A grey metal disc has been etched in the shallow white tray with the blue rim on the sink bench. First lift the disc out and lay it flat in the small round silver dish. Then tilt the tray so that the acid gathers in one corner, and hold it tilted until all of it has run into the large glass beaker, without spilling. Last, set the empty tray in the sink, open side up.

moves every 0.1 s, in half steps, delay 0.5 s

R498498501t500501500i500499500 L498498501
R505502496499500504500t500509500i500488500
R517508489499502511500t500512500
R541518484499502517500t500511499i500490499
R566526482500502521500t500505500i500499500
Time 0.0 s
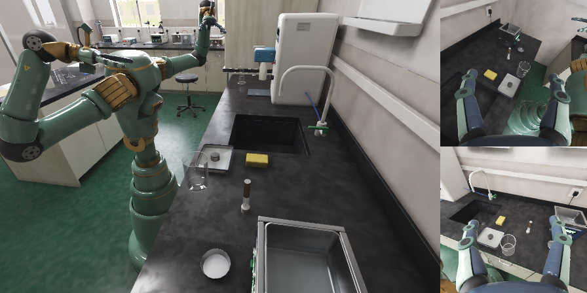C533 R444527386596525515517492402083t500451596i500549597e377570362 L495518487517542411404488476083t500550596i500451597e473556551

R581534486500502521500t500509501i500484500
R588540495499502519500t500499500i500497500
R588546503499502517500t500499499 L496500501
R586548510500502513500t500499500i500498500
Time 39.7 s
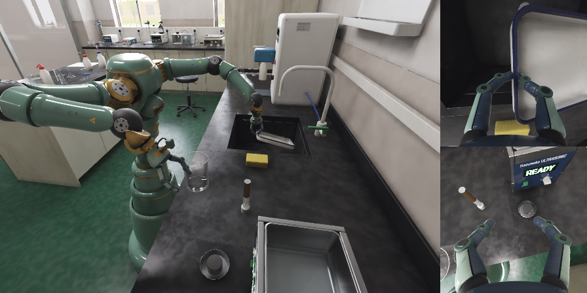C533 R480583341565572476466500406048t500471596i500529597e389539358 L546632477510599498598490482000t500504596i500496596e496556507

R499542502e506540500 L499540502e506548507
R499542502e506540500 L497540503e506548507
R497538503e504538501 L496538501e506548507
R497536503e504536501 L498536501e506546505
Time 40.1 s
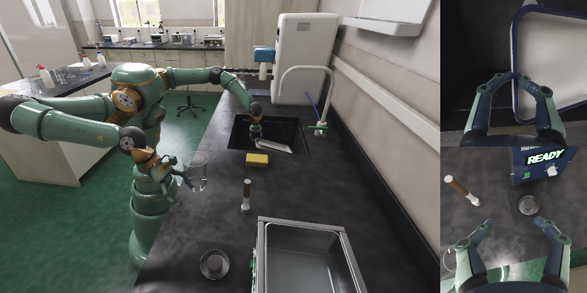C533 R480594341565572476466500406048t500471596i500529597e390547358 L546643477510600499598490482000t500504596i500496596e497567509

R499534502e506536500 L499536502e506544505
R498534501e506536500 L499534502e504544507
R496534501e505534503 L499532502e505544509
R497536503e505534503 L496534501e505548509
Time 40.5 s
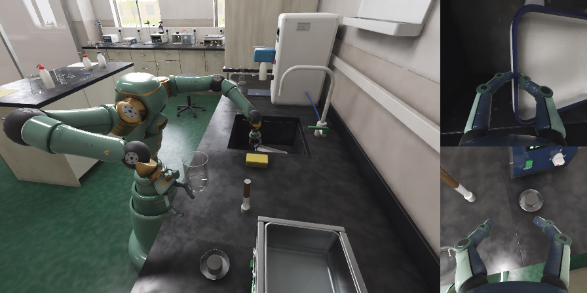C533 R480604341565572476466500406048t500471596i500529597e391556359 L546652477510599498598490482000t500504596i500496596e498577511

R499532502e505534503 L499530502e505548511
R498520501e504530505 L498520501e503540511
R497508503 Le501526510
R497498503
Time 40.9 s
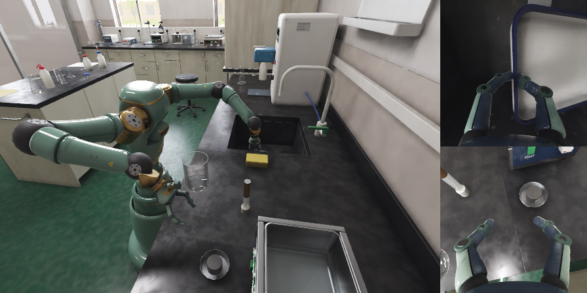C533 R480612341565572476466500406048t500471596i500529597e391563359 L546660477510599498598490482000t500504596i500496596e499587513

hold
L499500502
hold
L499500502
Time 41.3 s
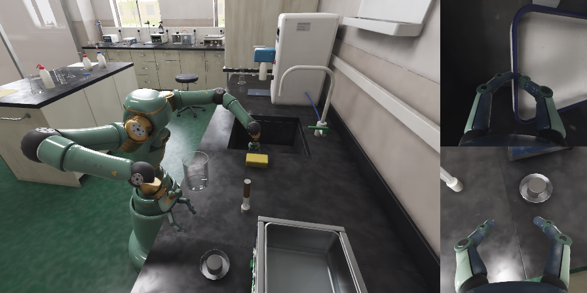C533 R480618341565572476466500406048t500471596i500529597e391570361 L546666476510599498598490482000t500505596i500496596e499597516

L498508501
L500520500
L502526501
L502526501
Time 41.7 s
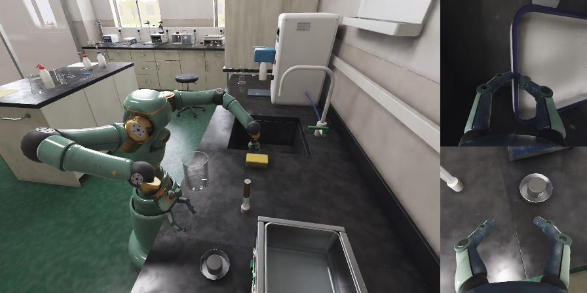C533 R480618341565572476466500406048t500471596i500529597e391570361 L546666477510599498598490482000t500504596i500496596e499597516

L502526499
L502528499
L502528499
L500528500
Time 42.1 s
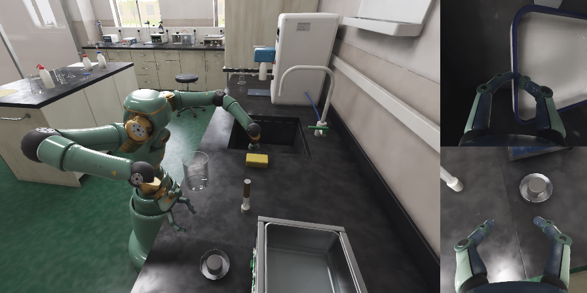C533 R480618341565572476466500406048t500471596i500529597e391570361 L547669477510599498598490482000t500505596i500496596e500598516

L501528502
L502528501
L502526499
L501524502
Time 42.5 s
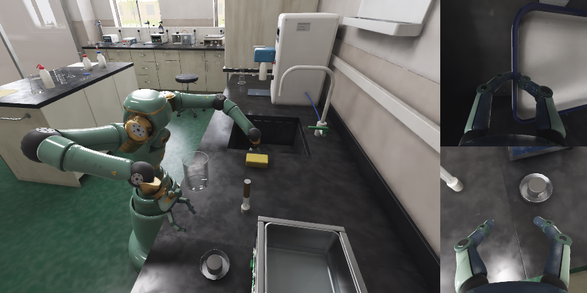C533 R480618341565572476466500406048t500471596i500529597e391570361 L547676476510599498598490482000t500504595i500496596e500603513

L499516502
hold
hold
hold
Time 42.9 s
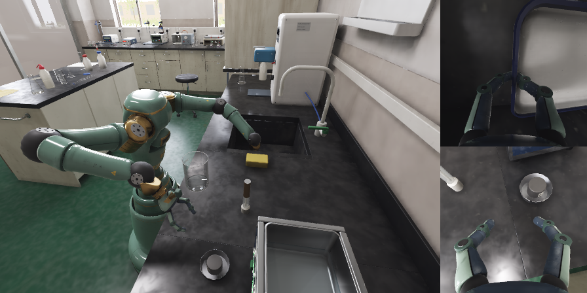C533 R480618341565572476466500406048t500471596i500529597e391570361 L548682476510599499598490482000t500504595i500496596e500608511

hold
L498498501
L500498500
hold
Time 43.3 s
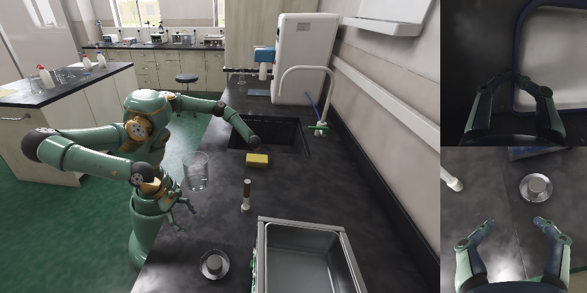C533 R480618341565572476466500406048t500471596i500529597e391570361 L548685476510599499598489482000t500504595i500496596e500610509

hold
Lt500477481i500531470
Lt500489494i500516491
Lt500501500i500499500
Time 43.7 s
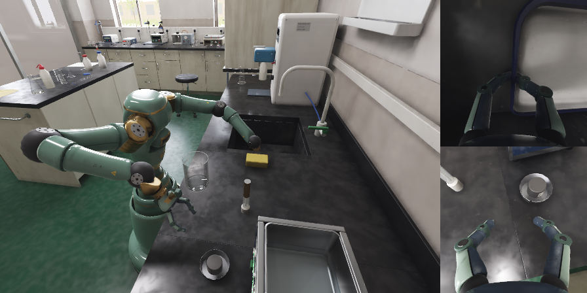C533 R480618341565572476466500406048t500471596i500529597e391570361 L548685476511599499598489482000t500504595i500496596e500610509

Lt500503500i500498500
Lt500504500i500496500
Lt500513500i500487500
Li500487500
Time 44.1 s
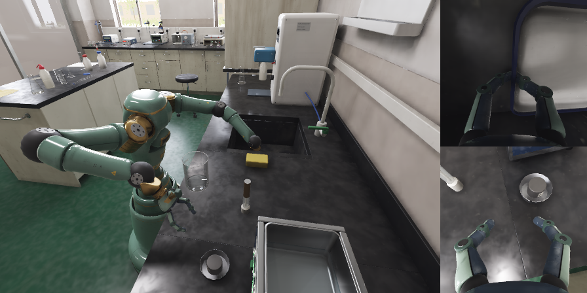C533 R480618341565572476466500406048t500471596i500529597e391570361 L549685476510599499598489482000t500504595i500496596e500610509

Lt500508501i500491501
hold
hold
hold
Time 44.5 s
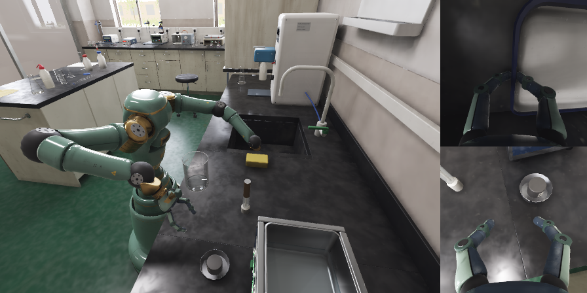C533 R480618341565572476466500406048t500471596i500529597e391570361 L549685476511599498598489482005t500508596i500492596e500610509

L498484501
L498466501
L495442504
L493420504
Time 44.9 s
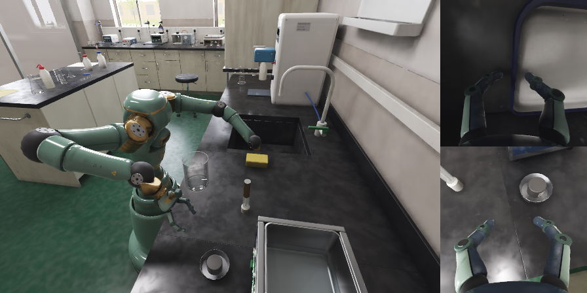C533 R480618341565572476466500406048t500471596i500529597e391570361 L549685476511599498598489482026t500519597i500482597e500610509

L487404504
L480396504
L477392507499500498500
L473392508499500496500
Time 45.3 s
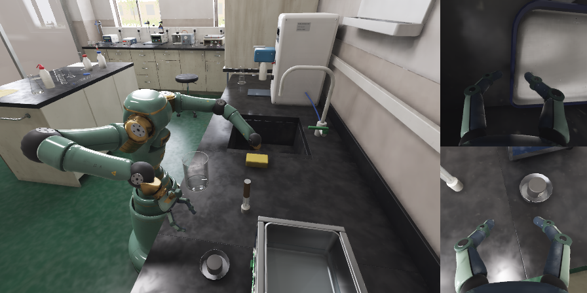C533 R480618341565572476466500406048t500471596i500529597e391570361 L549680476510599498598489482026t500519597i500481597e500608510

L467394508497500490500e476436538
L465396508497500484500
L461400510496500480500
L459406510495500476500
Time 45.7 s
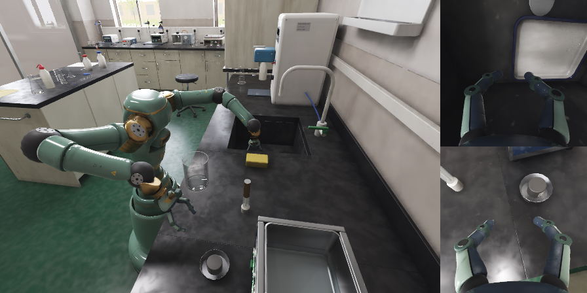C533 R480618341565572476466500406048t500471596i500529597e391570361 L546659476511599498598489482026t500519597i500481597e499596518

L465426508496500478500
L475448506497502484500
L485470505498502492500
hold
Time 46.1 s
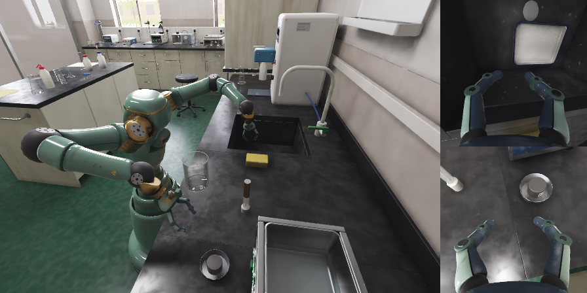C533 R480618341565572476466500406048t500471596i500529597e391570361 L539636478520598497596479483026t500519597i500481597e494582527

L498498501
hold
hold
hold
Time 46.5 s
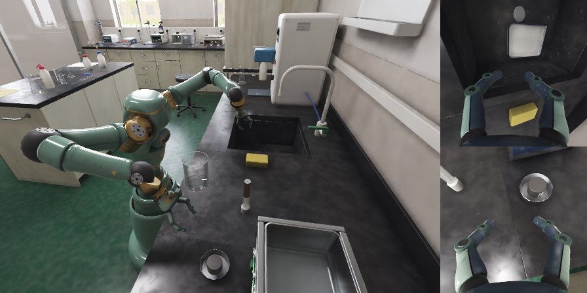C533 R480618341565572476466500406048t500471596i500529597e391570361 L533622479534594494592466483026t500519597i500481597e487575535

hold
hold
hold
hold
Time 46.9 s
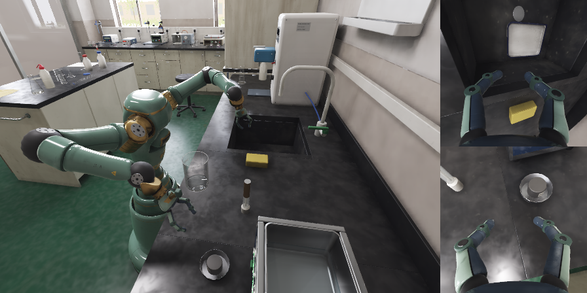C533 R480618341565572476466500406048t500471596i500529597e391570361 L532622479534594493592466483026t500519597i500481597e486574536

hold
hold
hold
hold
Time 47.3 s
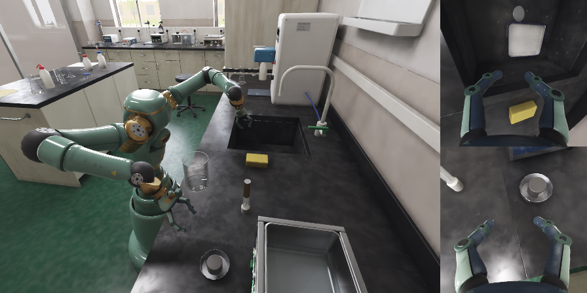C533 R480618341565572476466500406048t500471596i500529597e391570361 L532622479534594493592466483026t500519597i500481597e486574536

hold
hold
hold
hold
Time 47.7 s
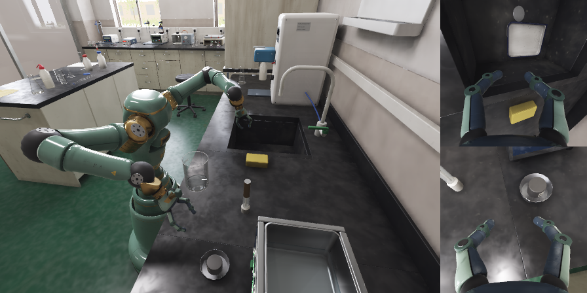C533 R480618341565572476466500406048t500471596i500529597e391570361 L532622479534594493592466483026t500519597i500481597e486574536

hold
hold
hold
hold
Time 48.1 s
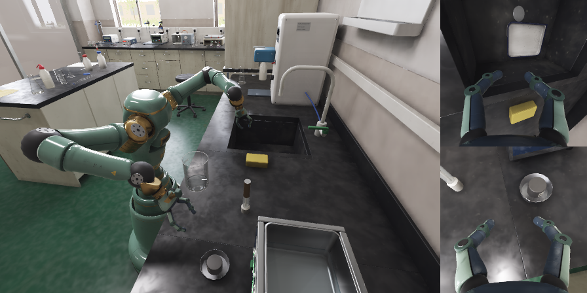C533 R480618341565572476466500406048t500471596i500529597e391570361 L532622479534594493592466483026t500519597i500481597e486574536

done
